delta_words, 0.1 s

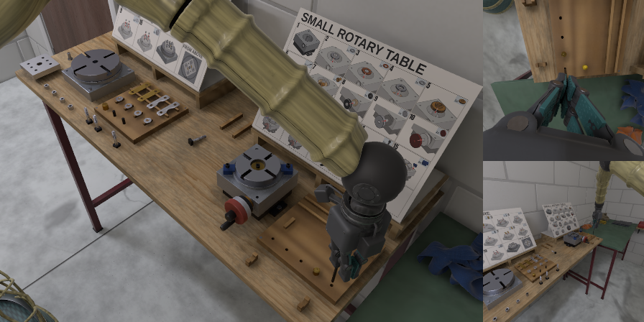R 181 672 409, 0 100 0, 92 0 39, 4. Base. Camera 1650, 0 71 70, 100 0 0

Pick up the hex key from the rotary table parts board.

R left 1 up 5 close 4
